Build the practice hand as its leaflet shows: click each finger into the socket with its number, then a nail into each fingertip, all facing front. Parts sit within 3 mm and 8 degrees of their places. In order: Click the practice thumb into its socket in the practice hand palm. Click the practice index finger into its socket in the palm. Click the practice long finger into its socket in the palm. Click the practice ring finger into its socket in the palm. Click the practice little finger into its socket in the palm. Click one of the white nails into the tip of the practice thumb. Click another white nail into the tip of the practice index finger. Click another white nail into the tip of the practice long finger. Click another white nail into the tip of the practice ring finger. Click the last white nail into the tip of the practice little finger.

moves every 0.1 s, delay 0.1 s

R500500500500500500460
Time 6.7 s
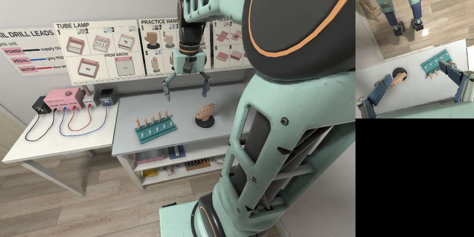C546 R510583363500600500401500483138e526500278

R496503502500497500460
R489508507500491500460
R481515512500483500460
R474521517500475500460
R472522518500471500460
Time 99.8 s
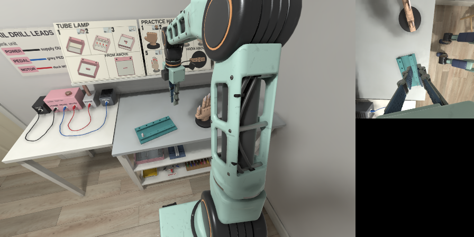C546 R495606385500600500549500413017e523510306

R459527484
R459528484
R459529484
R460530485
R461531485
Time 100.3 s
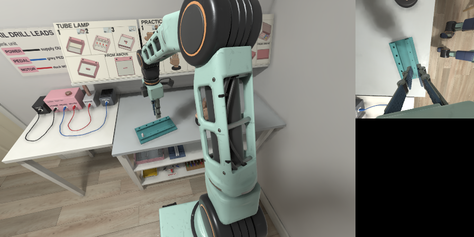C546 R472621376500600500549500413017e514513309

R464532486
R467533488500501501500
R474529491
R484522494
R493514497
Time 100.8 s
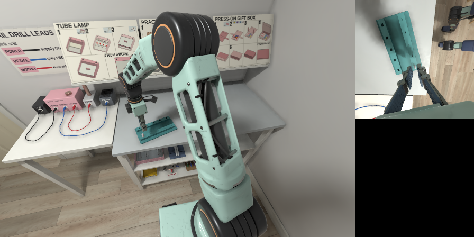C546 R454638369500600500548500412017e503520315

R498506499
hold
hold
R500500500
hold
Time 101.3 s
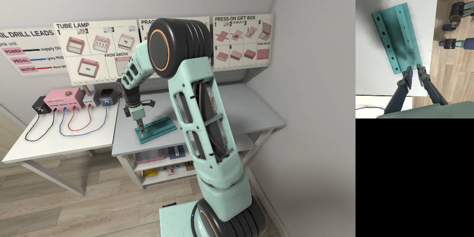C546 R452641369500600500548500412017e502521317

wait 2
R500508500
R500516500
R500519500
R500516500
R500508500
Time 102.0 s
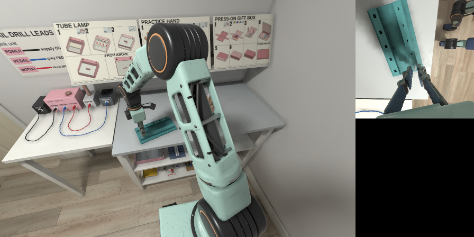C546 R452647369500600500548500412017e500524319

hold
hold
R500500500500500500483
hold
hold
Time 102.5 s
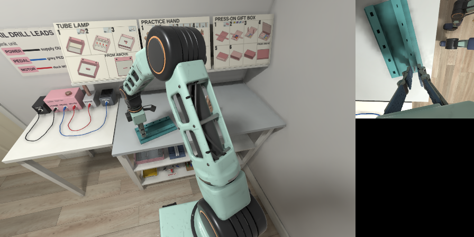C546 R452649369500600500548500412015e500525319

hold
hold
hold
hold
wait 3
R500492501
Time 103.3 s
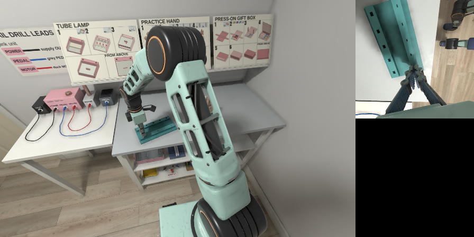C546 R452649369500600500548500412002e500525319

R501481501
R506467502
R512457505
R522455509
R530456512
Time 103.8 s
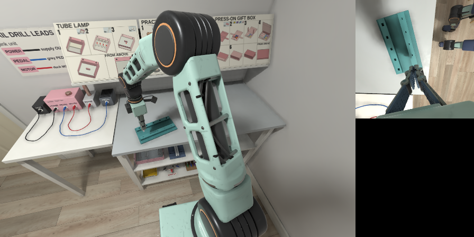C546 R455634370499600500548501412002e504519315

R536460514
R539464515
R542467516
R544468517
R544471517
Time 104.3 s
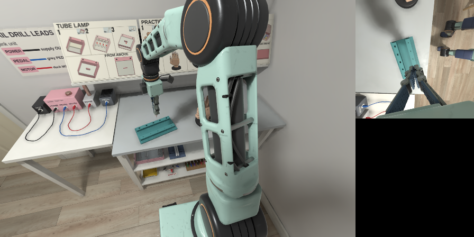C546 R476613378499600500548500412002e516512308

R546473518500499499500
R546474518
R546476518
R547478518
R549479519
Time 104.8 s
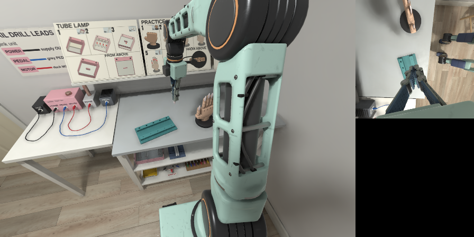C546 R501599388500600500549500413002e525509306

R549481518
R550482519
R550485519
R551487520
R551490520
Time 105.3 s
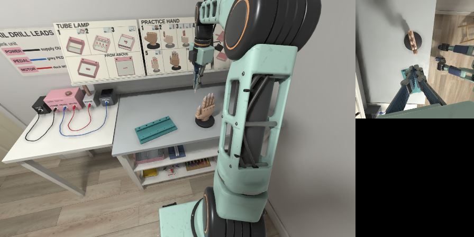C546 R528589398500600500549500413002e533512310

R552494520e514514519
R549504519e514515519
R544511517
R529517511
R515518506
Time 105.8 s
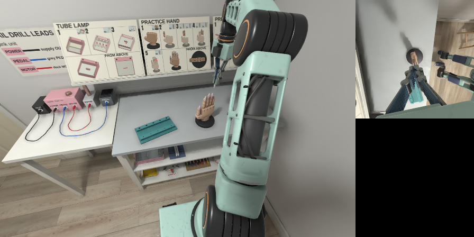C546 R553590407500600499549500413002e541520320

R504512502
hold
hold
hold
hold
hold
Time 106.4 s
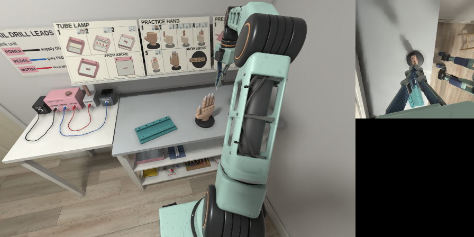C546 R555594408500600500549500413002e543521322

hold
R500511500
R500522500
R500530500
R500532500
R500525500
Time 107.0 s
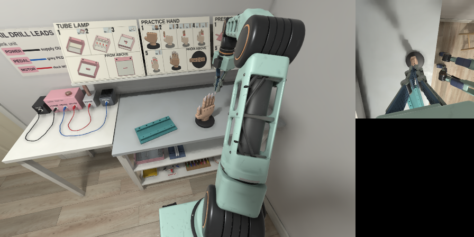C546 R555604408500600500549500413002e543522322

R500516500
hold
R500502499
hold
R500500500
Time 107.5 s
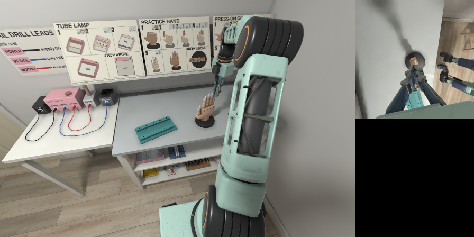C546 R555610408500600500549500413002e543522323

hold
R500502501
R499505502
R499506501
R500505501
hold
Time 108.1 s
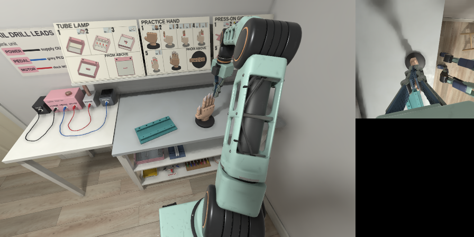C546 R555611409500600500549500413002e543523324

hold
R499501501
R499499500
hold
hold
R500499501500500500514
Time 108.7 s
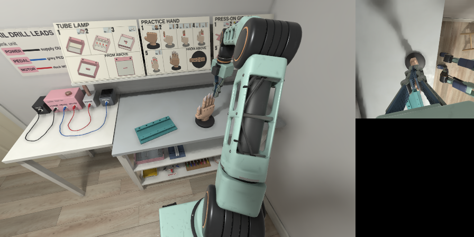C546 R555611408500600500549500413002e543523324

R500499501500500500508
hold
R500500499
R500496499
R500488500
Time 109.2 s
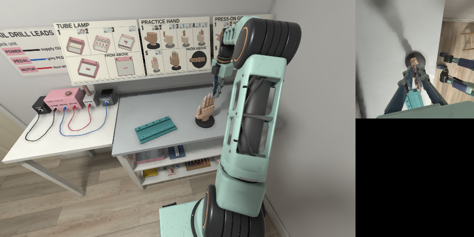C546 R555611409500600500549500413014e543523324

R501476499
R502465497
R507463488500500500516
R514471475
R520483464
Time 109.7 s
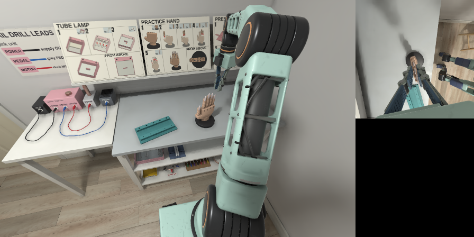C546 R557597406500600500549500413015e543520320

R522491460
R522496460
R522498461
R519498467
R513498477
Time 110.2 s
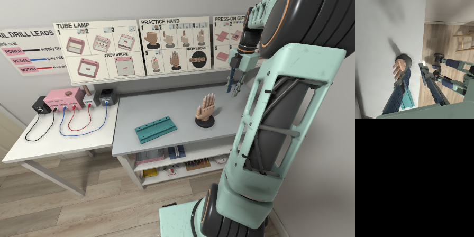C546 R568592386500600501549500413030e544509302

R507499487
hold
hold
hold
R500500500
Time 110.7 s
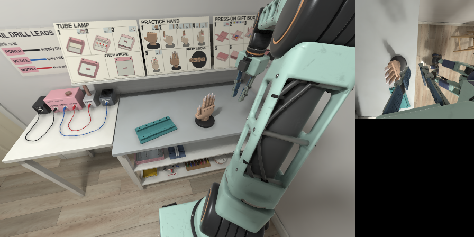C546 R572592379500600500549500413030e544507297

hold
hold
hold
hold
hold
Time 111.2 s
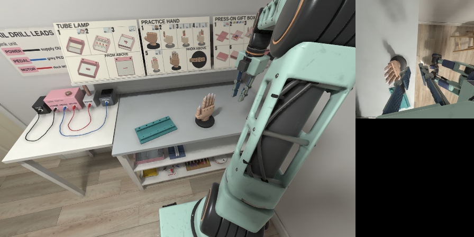C546 R572592379500600500549500413030e544507297

hold
hold
hold
hold
hold
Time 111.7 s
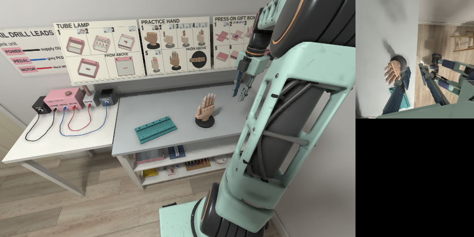C546 R572592379500600500549500413030e544507297

done
